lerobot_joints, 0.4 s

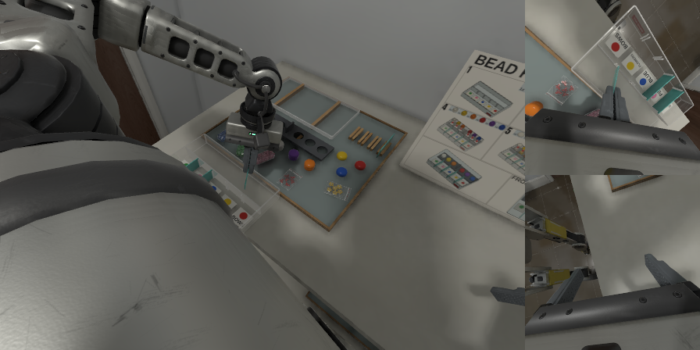R joints 93 55 -116 120 -81 43 -39, 350 -111 943, -4 50 -86, 100 8 0, 110. L joints 92 77 -122 112 -90 73 -104, 301 361 885, -23 -4 -97, -66 74 13, 1. Torso joints 476. Base. Head 50 53. Camera 88 57 1341, 39 46 -80, 77 -64 0
{"right_j1.pos": 92.8, "right_j2.pos": 54.7, "right_j3.pos": -115.7, "right_j4.pos": 120.2, "right_j5.pos": -81.1, "right_j6.pos": 43.5, "right_j7.pos": -39.0, "right_grip.pos": 100, "left_j1.pos": 92.5, "left_j2.pos": 76.7, "left_j3.pos": -121.5, "left_j4.pos": 111.5, "left_j5.pos": -90.5, "left_j6.pos": 72.6, "left_j7.pos": -103.9, "left_grip.pos": 1, "t1.pos": 476.1, "forward.pos": 0.0, "left.pos": 0.0, "turn_left.pos": 0.0, "pan.pos": 50.0, "tilt.pos": 52.8}

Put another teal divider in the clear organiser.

{"right_j1.pos": 92.8, "right_j2.pos": 54.6, "right_j3.pos": -115.7, "right_j4.pos": 120.1, "right_j5.pos": -81.1, "right_j6.pos": 43.5, "right_j7.pos": -39.0, "right_grip.pos": 100, "left_j1.pos": 89.6, "left_j2.pos": 86.3, "left_j3.pos": -122.7, "left_j4.pos": 116.1, "left_j5.pos": -91.2, "left_j6.pos": 77.7, "left_j7.pos": -138.9, "left_grip.pos": 0, "t1.pos": 476.1, "forward.pos": 0.0, "left.pos": 0.0, "turn_left.pos": 0.0, "pan.pos": 50.0, "tilt.pos": 52.7}
